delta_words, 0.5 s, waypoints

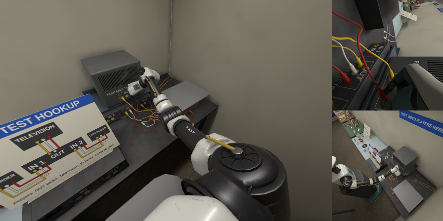R -231 502 626, -42 75 51, -77 0 -64, 0, tips 15 36 125, 16 58 127, 7 45 63, -10 43 56, -22 41 51. Base. Head -38 45. Camera 668, 1 73 69, 100 -1 0

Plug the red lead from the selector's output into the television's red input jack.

R away 1 open 11t500493499i499507499m500500506r500498504l501498504 B500500500
